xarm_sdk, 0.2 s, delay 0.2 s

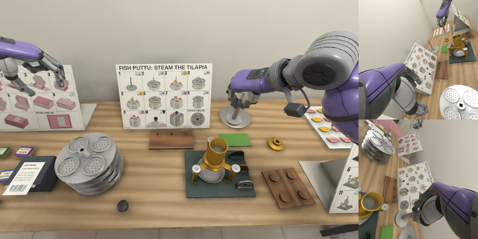R 441 -175 307, 27 -17 -95, 60 80 3, 4, tips 15 37 125, 24 54 125, 6 58 126, -10 43 56. L 449 356 364, 0 0 -100, -64 77 0, 52, tips 15 -13 125, 24 -80 125, 6 -80 125, -10 -40 66. Base. Head 0 48. Camera 99 0 621, 67 0 -74, 0 -100 0
right.set_servo_cartesian([441.2, -174.5, 306.9, 178.2, 18.5, 142.7])
right.set_gripper_position(37)
right.move_thumb(14.8, 36.5, 124.6)
right.move_index(24.1, 53.6, 125.0)
right.move_middle(5.7, 57.8, 125.8)
right.move_ring(-9.9, 43.0, 55.7)
left.set_servo_cartesian([449.0, 355.6, 363.5, -179.9, -0.1, -140.3])
left.set_gripper_position(461)
left.move_thumb(15.1, -12.9, 124.6)
left.move_index(24.1, -79.7, 125.3)
left.move_middle(6.0, -80.2, 125.4)
left.move_ring(-10.1, -40.0, 65.9)
base.move(0.0, 0.0, 0.0)
head.move(0.0, 48.0)

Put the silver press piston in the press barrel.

right.set_servo_cartesian([397.8, -144.2, 319.7, 178.3, 18.7, 163.5])
right.set_gripper_position(0)
right.move_thumb(13.9, 49.6, 120.4)
right.move_index(22.9, 49.8, 123.4)
right.move_middle(5.5, 48.7, 121.2)
right.move_ring(-9.9, 43.0, 55.6)
left.set_servo_cartesian([448.7, 355.5, 363.8, -179.9, 0.0, -140.3])
left.set_gripper_position(459)
left.move_thumb(15.0, -12.9, 124.6)
left.move_index(24.1, -79.1, 125.3)
left.move_middle(6.0, -80.1, 125.4)
left.move_ring(-10.1, -40.0, 65.7)
base.move(0.0, -0.1, 0.0)
